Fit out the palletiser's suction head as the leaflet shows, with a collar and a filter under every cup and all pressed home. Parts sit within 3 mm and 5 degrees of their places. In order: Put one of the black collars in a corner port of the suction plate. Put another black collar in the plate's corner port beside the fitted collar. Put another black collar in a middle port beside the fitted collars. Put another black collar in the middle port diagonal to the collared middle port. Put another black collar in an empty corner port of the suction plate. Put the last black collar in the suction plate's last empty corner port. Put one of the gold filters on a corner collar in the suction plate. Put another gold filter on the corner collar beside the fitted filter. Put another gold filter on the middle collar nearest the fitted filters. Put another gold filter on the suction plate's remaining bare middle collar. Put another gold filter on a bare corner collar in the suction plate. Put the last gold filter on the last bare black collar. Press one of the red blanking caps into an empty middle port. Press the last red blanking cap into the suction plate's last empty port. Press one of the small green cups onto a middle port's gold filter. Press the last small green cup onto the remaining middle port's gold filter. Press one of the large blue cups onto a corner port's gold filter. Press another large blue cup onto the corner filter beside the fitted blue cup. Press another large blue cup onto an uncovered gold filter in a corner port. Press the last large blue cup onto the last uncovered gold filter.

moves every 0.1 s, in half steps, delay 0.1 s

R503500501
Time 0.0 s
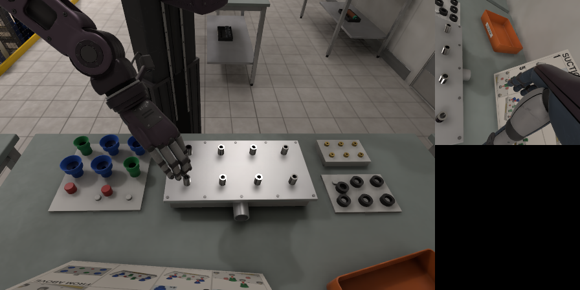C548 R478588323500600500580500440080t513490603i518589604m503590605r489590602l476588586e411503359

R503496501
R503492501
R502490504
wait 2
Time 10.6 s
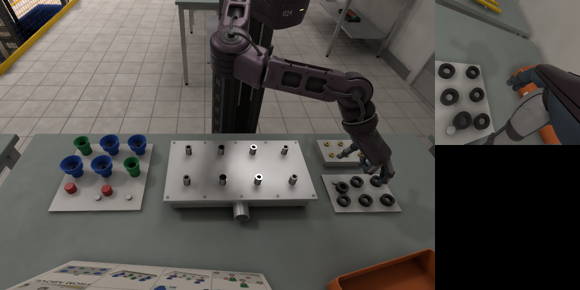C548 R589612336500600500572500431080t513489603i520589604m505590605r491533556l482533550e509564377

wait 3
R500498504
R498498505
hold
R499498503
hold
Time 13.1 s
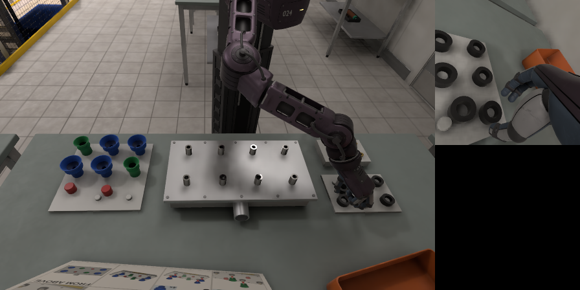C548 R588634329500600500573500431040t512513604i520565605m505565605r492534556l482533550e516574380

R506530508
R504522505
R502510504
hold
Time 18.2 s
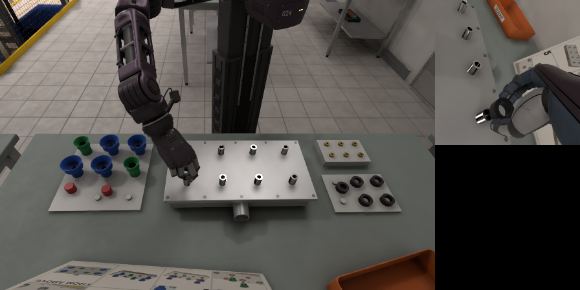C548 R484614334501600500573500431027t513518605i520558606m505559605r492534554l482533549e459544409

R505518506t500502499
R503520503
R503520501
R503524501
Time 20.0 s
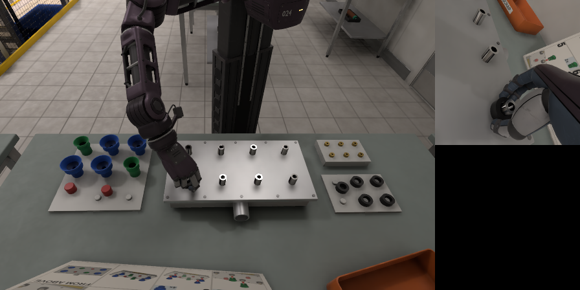C548 R485627335501600500572500431031t512517604i520560606m505561605r492534555l482533549e461549406

Rt500498500i500503500
Ri500502500
R501494502i500502500l500500501
R501478502r500500501
R504460500t500499500i500501500m500501500
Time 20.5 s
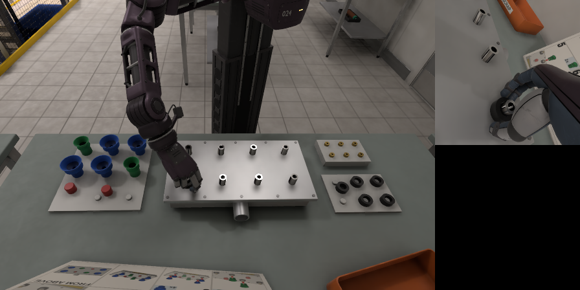C548 R484626335500600500573500431037t512514604i520565606m505564605r492534555l482533549e461548406

R516442502
R533436505t500499500m500501500
R562440507
R591450508
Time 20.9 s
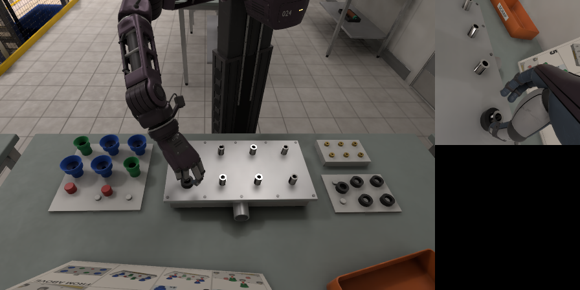C548 R488615335500600500572500431039t512514604i520565606m505565605r492534555l482533550e459544409

R611466508
R620480510
R623492511
R625498510
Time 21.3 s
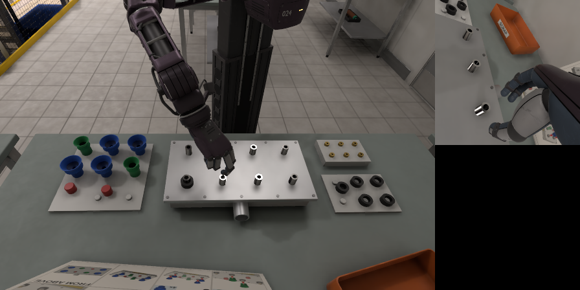C548 R509610337500600500573500431039t512513604i520565606m505565605r492534555l482533550e461546406

R623504511
R623508511e542532453
R620514510
R620516510
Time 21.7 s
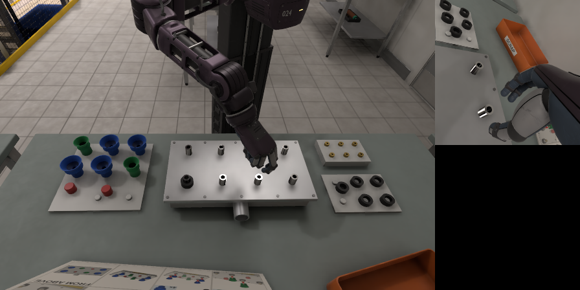C548 R532611338500600500573500431039t512513604i520565606m505565605r492534555l482533550e469553397

R621522512
R619522512
R619524511
R617528511
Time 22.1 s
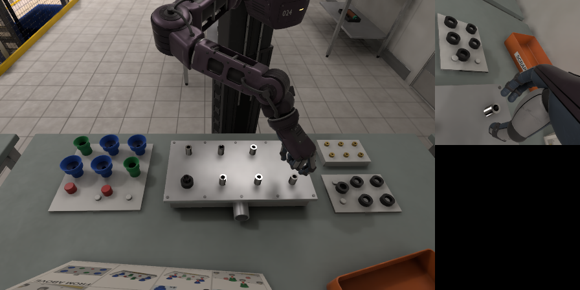C548 R555615340500600500573500431039t512513604i520565606m505565605r492534555l482533550e483561388

R617532511
R615536512e592540470
R615540512e596536475
R612542511
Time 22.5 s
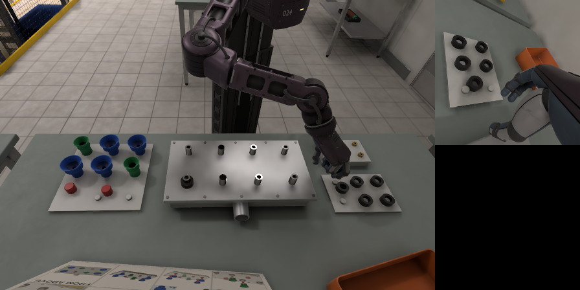C548 R578621342500600501573500431039t512513604i520565606m505565605r492534555l482533550e501569381

R606544512
R596544510
R576538508
R553528507
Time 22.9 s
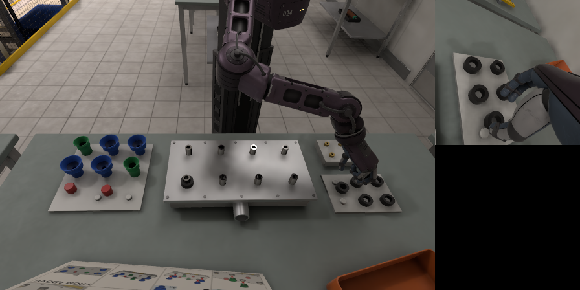C548 R598630343500600501573500431039t512513604i520565606m505565605r492534555l482533550e519576380

R527516506
hold
R501500502
hold
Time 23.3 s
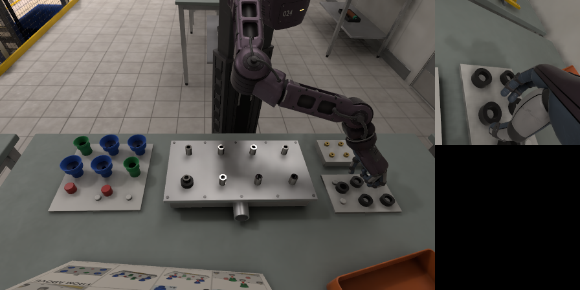C548 R603633344500600500573500431039t512513604i520565606m505565605r492534555l482533550e522578381

R501498502
R502504504
R502516505
R505528506
R505530506
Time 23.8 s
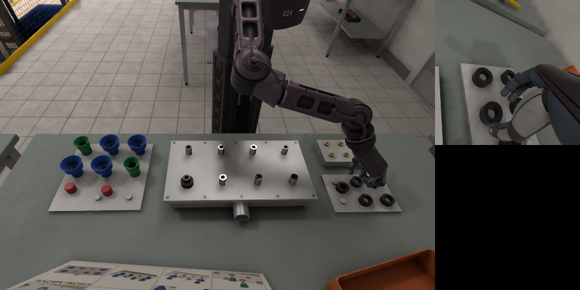C548 R603635344500600500573500431039t512513604i520565606m505565605r492534555l482533550e523579382

R502524505
hold
hold
hold
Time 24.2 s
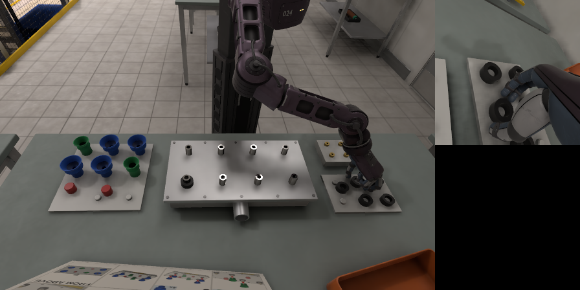C548 R603639344500600500573500431039t512513604i520565606m505565605r492534555l482533550e524581382

Rt500505500i500494500m500495500
hold
Rt500505500m500495500
Rt501504499i499497499
Rt501512497i499494498m500495498r500500498l500500499
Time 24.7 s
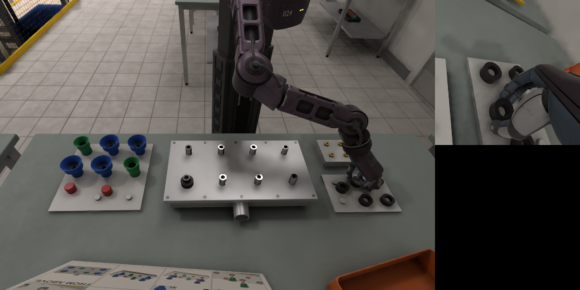C548 R603639344500600500573500431029t512518604i520559606m505560605r492534555l482533550e524581382

Rt502520495i499490498m500492497l500500498
Rt501516497i499493499m500494498r500500497l501500498
Rt501515496i499492498m500494498l501500498
Rt501512497i499494498m500496499r500500498l501500498
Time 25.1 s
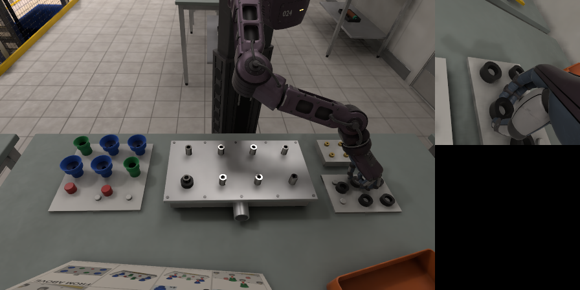C548 R603639344500600500573500431024t513520604i520557605m505558604r492534553l482533548e524581382

Rt501508498i500496499m500498499r500500498l500500498
Rt501506499i500498500m500499500r500500498l500500498
Rt501503500i500499500m500500501r499500498
R501486502t501502500m500500501r499501499l500501499
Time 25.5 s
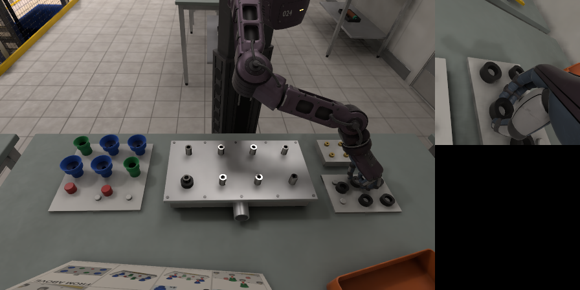C548 R603639344500600500573500431026t513520604i520558605m506558605r492534551l482533545e524581382

R499470503i500499500l500500501
R485450505t500502500m500501500r500500501
R464438507t500501500i500499500r500500502l500499502
R436436509i500499500r500500503l500500502e425460490
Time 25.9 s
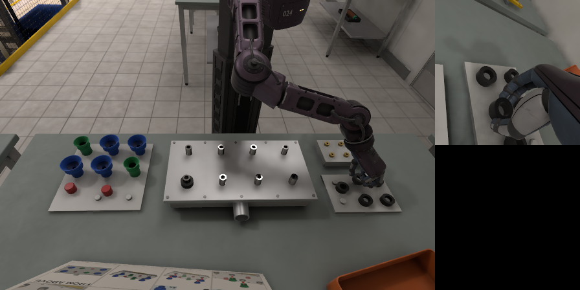C548 R602633345501600500573500431027t513519605i520558606m506560606r491534551l482534546e519577381

R411442511500498500500
R395454514r500500502l501500501
R389462517l501500501
R387470517501496502500
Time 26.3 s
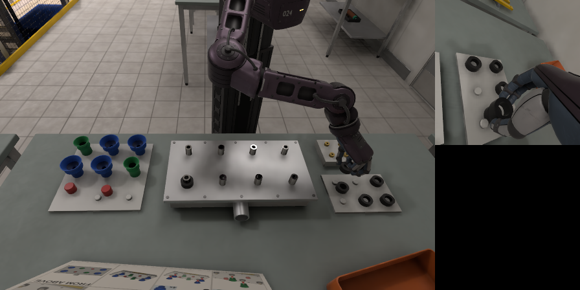C548 R584622346501600499573499432028t513519605i520558606m506560605r492534553l482533548e500570382

R385476516i499499500
R382480515
R382482515502498499500t501500500
R383486517502496499500l500499501
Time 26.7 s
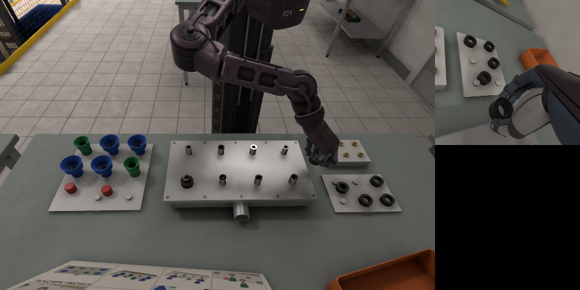C548 R562618349500600499574499433028t513519605i520559606m506560605r492534554l482533548e480562390

R385488516
R385490516501498502500t499501500r500500501
R384492515501498502500
R382492515
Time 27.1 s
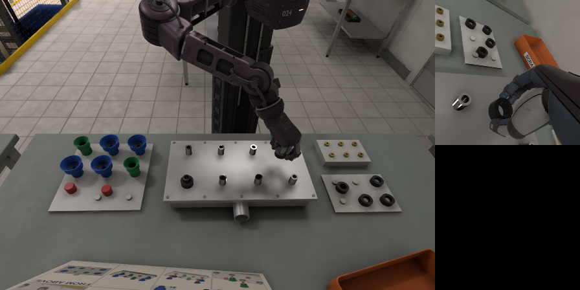C548 R539615352501600499575499434028t513518605i519558606m506560605r492534554l482532549e465551401

R382494515500496500500
R384494515
R384496515
R386498514503498501500e471466557
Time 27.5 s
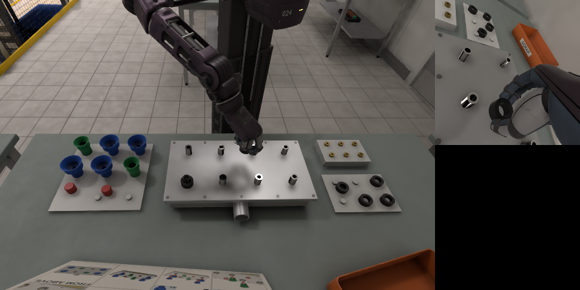C548 R516614355501600499577499436028t512518605i519558606m506560605r492534555l482532549e456539413

R386498514e474478555
R390498514500496500500
R396498513
R417498511
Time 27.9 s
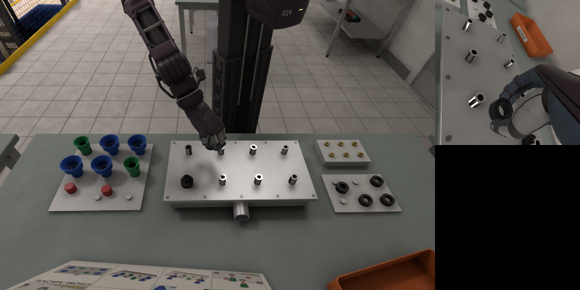C548 R494614357501600500577499437028t512518605i519558606m506560605r492534555l482532549e452536424

R444498507500498500500
R471500504
hold
hold
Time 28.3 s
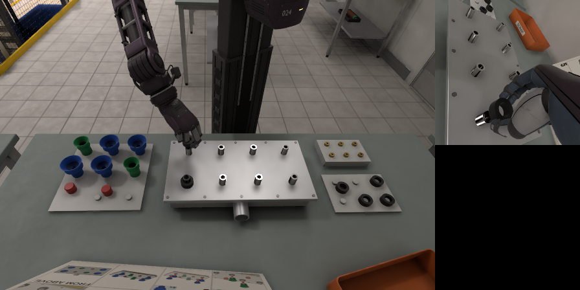C548 R483614358501600499578499437028t512518605i519558606m506560605r492534555l482532549e451537427

hold
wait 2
R504500500
R506500499
hold
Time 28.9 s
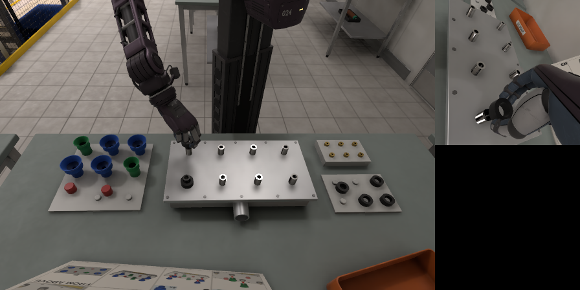C548 R484614358501600500578499437028t512518605i519558606m506560605r492534555l482532549e451537427

hold
R502498499
hold
R503500501
R504512505
R506526508498500501500
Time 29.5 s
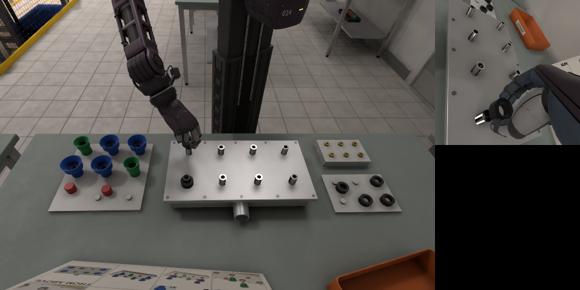C548 R484615358501600500578499437028t512518605i519558606m506560605r492534555l482532549e451537426

R505528506
R502526504
R501526502
R503530501
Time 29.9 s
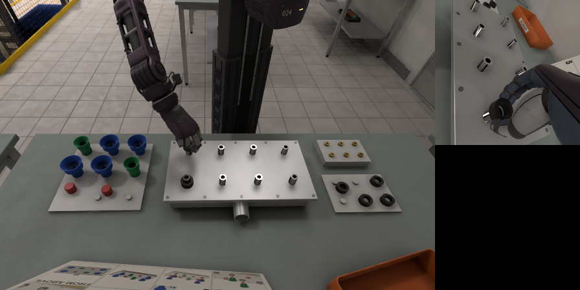C548 R484621359501600499578499437028t512518605i519558606m506560605r492534555l482532549e451539425

R504534500
R502534499
R502522499
hold
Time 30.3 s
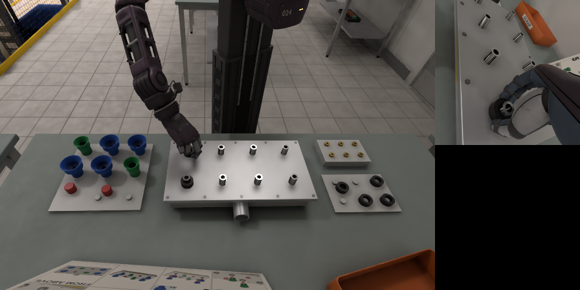C548 R484626359501600499578499437028t512518605i519558606m506560605r492534555l482532549e452542423

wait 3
R503498501t500501500
Rt500499500i500501500m500501500
Rt500496500i500504500m500504500
Rt500494500i500506500m500506500
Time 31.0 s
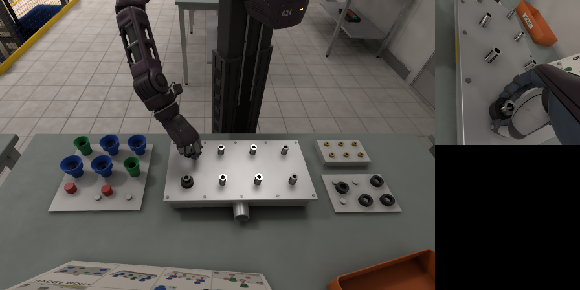C548 R484626359500600499578499437031t512517605i519559606m506561605r492534555l482532549e452542423

Ri500506500m500504500
Rt500499500
Rr500500501
Rl500500501
R502496499t501500500
R502478499
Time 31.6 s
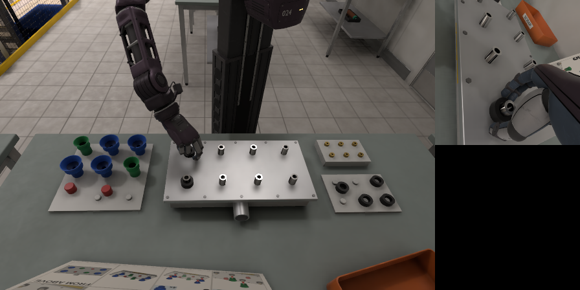C548 R484626359500600499578499437039t512514605i519565606m506565605r492534555l482532550e452542423

R506460499t500499500
R519442498
R536434493
R565440484
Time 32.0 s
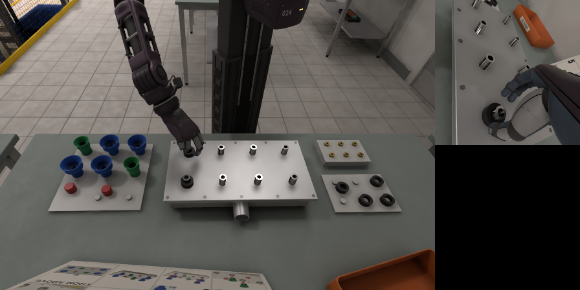C548 R486618359500600499578499437039t513513605i519565606m506565605r492534556l482532550e451537425

R594452476
R614468471
R622480470
R625492471
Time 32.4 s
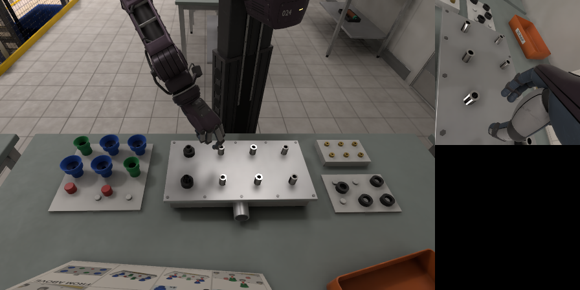C548 R503610354500600499578499438040t512513605i519565606m506565605r492534556l482532550e455537417

R625500471
R622506470
R624508469500500500500
R622512470
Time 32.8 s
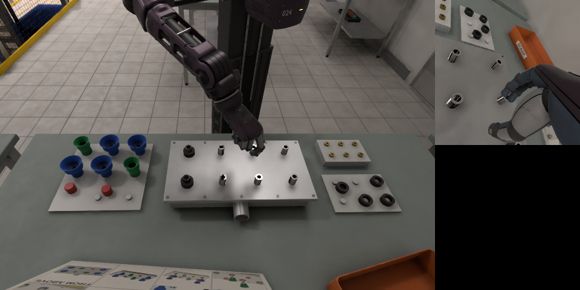C548 R527610348500600499578499438040t512513605i519565606m506565605r492534556l482532550e463548403

R621516472
R619520473
R617524472
R617526472
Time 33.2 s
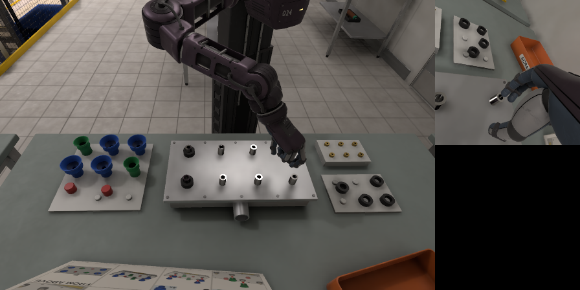C548 R550614342500600500578500438040t512513605i519565606m506565605r492534556l482532550e478561391

R619528471e601544451
R619532471
R615536473
R614540475
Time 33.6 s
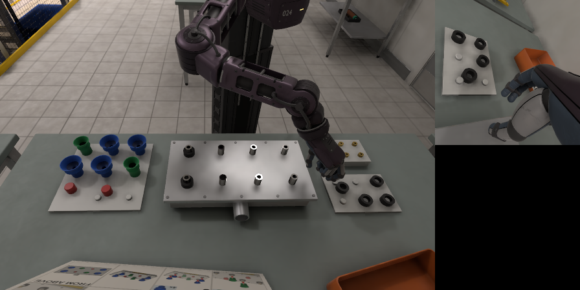C548 R572619336500600500578500438040t512513605i519565606m506565605r492534556l482532550e499569382

R611542474
R607546474
R599546478
R578538483
